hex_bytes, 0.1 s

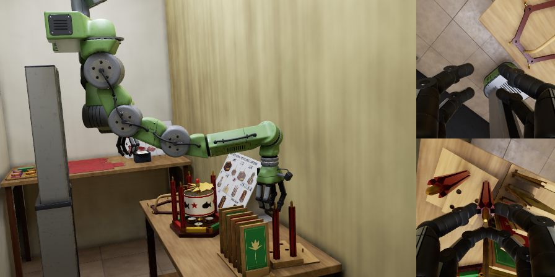R 189 444 1360, 0 100 0, -75 0 -66, 17, tips 18 -16 146, 18 17 146, -18 6 145, -18 -5 145. L -432 354 2120, 0 100 -1, 89 0 -46, 30, tips 18 23 147, 18 -23 147, -18 -23 147, -18 23 147. Base. Camera 642, -1 14 99, 100 6 0

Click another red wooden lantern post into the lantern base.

8007FF7C5800800800FBB800800800800800800800800800800800800800800800800800800C2F800800800800800800800800800800800800800800800
